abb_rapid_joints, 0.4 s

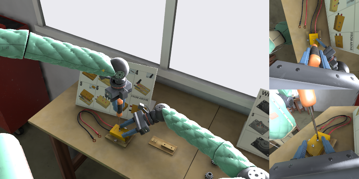R joints -65 114 60 118 164 -64 89, 582 -215 913, -39 83 -40, 91 42 0, 50. L joints 149 1 -124 100 -29 65 118, 589 -196 1066, -1 1 -100, 80 -60 -1, 29. Torso joints 457. Base. Camera -182 -423 1858, 74 15 -65, 21 -98 1
T_ROB_R: MoveAbsJ [-65.0,113.7,59.6,117.8,163.9,-64.2,88.7], vmax, fine, tool0;
T_ROB_R: g_MoveTo 49.7;
T_ROB_L: MoveAbsJ [148.8,1.4,-123.5,100.4,-29.4,65.4,118.4], vmax, fine, tool0;
T_ROB_L: g_MoveTo 29.0;
Set_torso [457.3];
Set_base [0.0,0.0,0.0];

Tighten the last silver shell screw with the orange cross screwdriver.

T_ROB_R: MoveAbsJ [-65.0,113.7,59.5,117.9,163.5,-64.0,88.8], vmax, fine, tool0;
T_ROB_L: MoveAbsJ [148.9,1.4,-123.3,100.4,-29.3,65.5,118.4], vmax, fine, tool0;
T_ROB_L: g_MoveTo 19.6;
